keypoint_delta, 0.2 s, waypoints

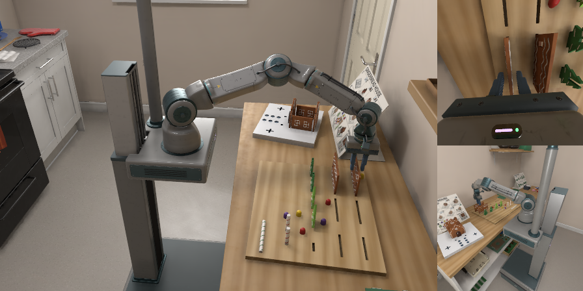R 507 888 1203, 0 100 0, -99 0 17, 26. Base. Camera 984, -1 55 84, 100 1 0

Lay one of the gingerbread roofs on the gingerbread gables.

R498507500501499500501499500 B500500500
